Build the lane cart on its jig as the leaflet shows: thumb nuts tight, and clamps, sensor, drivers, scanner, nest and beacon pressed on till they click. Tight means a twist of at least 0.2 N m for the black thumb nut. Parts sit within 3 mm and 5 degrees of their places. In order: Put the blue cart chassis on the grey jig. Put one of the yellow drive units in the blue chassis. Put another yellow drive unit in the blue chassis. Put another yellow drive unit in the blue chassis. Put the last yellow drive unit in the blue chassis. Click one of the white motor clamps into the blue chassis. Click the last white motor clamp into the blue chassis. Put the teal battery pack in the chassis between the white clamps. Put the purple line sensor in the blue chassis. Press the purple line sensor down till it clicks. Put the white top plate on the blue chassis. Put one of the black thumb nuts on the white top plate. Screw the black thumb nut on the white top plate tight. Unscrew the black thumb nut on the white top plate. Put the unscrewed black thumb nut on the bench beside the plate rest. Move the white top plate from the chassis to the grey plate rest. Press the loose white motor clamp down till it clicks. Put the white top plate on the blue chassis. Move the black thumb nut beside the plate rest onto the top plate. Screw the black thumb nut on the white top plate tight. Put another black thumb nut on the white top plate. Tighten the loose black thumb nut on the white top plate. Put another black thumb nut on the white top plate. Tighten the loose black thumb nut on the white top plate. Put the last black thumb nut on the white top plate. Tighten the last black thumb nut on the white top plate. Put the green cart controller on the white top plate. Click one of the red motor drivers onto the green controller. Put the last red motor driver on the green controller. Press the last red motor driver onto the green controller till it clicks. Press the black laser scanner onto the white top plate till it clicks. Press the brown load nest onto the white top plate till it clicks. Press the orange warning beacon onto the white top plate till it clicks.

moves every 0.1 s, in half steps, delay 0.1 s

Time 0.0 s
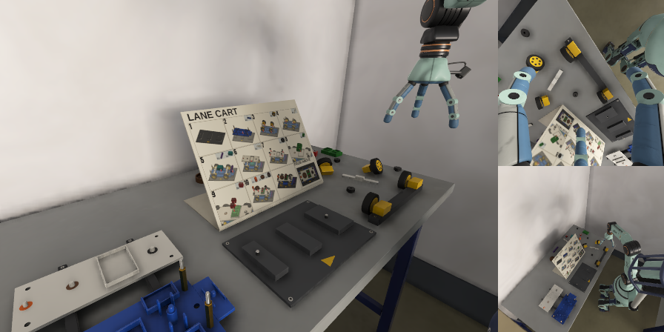C521 R615525421500600500453500412142t500418647i571541647m429541647e608440337

hold
Rt500498499i502501499m498501499
Rt500490495i509505495m491505495
Rt500481488i517510489m483510489
Rt500477483i521512484m479512484
Rt500482485i517510486m483510486
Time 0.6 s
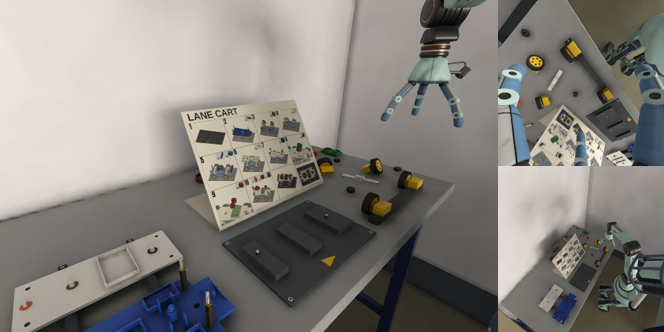C521 R615525421500600500453500411142t500404639i582547640m418547640e608440337

Rt500491491
hold
hold
R497500498500502500500t500501501i499500500m501500500
R476504482500514500500t500506505i495497503m505497503
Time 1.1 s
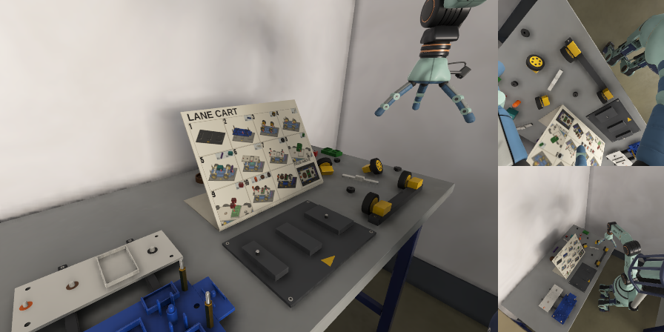C521 R615525421500600500453500411142t500392627i595555629m405555629e608440337

R450510463500530500500i495497504m505497504
R423514442500546500500t500505504i495497503m505497503
R406516429500558500500i496498503m504498503
R400518423500562500500t500512507i483490511m517490511
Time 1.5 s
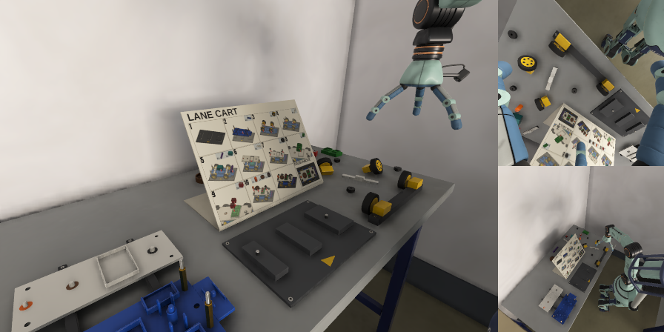C521 R604527413500600500436500424142t500397632i590552633m410552633e606439330

R395520419499566502500t500504503i493496505m507496505
R396518422499564502500t500515508i480488509m520488509
R397518423499562502500t500495498i507504495m493504495
R396520422498564503500t500494497
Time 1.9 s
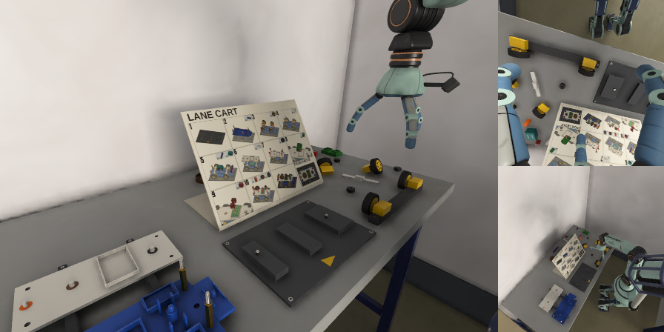C521 R582531396501600501407501462142t500406638i577544641m423544641e606437319

R394520421498566503500
R392520420499566502500
R394520421499564502500
R397520420498562503500
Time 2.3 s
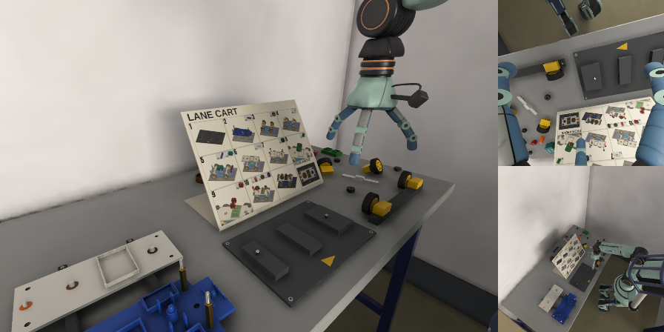C521 R560535379501600501401501511142t500400635i586549636m414549636e608437317

R396518422499564504500
R394520421499564504500
R392520420498564503500
R394520421498564503500
